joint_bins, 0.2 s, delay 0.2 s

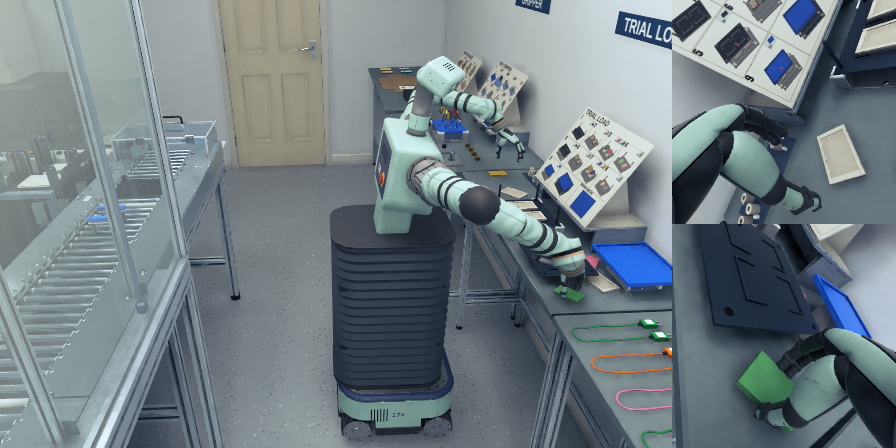R joints 37 107 -57 108 144 -30 -48, 427 -428 18, 2 1 -100, 77 63 3, 39, tips 13 11 104, 17 63 105, 3 63 105. L joints 66 98 -53 122 106 -57 30, 472 288 142, 0 0 -100, -85 52 0, 67, tips 13 0 105, 18 -79 105, 3 -79 105. Torso joints 210. Base. Camera -231 -1599 877, 1 88 -47, 100 -3 -3

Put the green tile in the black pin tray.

137 129 137 140 112 117 154 76 128 128 128 128 128 128 128 128 128 128 128 128 128 128 128 128 211 128 128 128 128 128 128 128 128 128 128 128 128 128
